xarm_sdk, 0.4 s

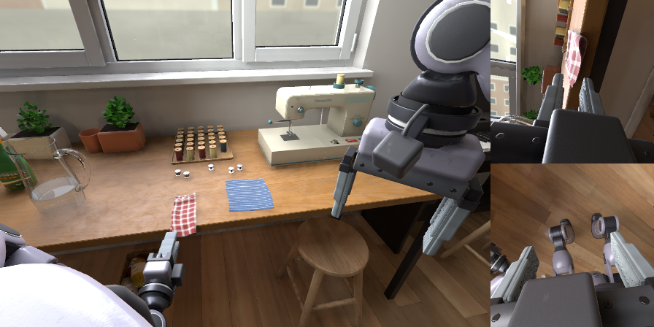R 403 27 1015, 0 0 -100, 0 -100 0, 94. L 349 430 752, 79 61 -4, -3 -3 -100, 24. Camera 132 51 1229, 70 48 -52, 57 -82 0
right.set_servo_cartesian([402.7, 26.8, 1014.7, -180.0, 0.0, 0.0])
right.set_gripper_position(850)
left.set_servo_cartesian([348.8, 429.8, 751.8, -92.5, -0.1, -52.5])
left.set_gripper_position(213)

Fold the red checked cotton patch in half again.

left.set_servo_cartesian([357.8, 438.3, 748.3, -92.0, -0.2, -52.5])
left.set_gripper_position(240)
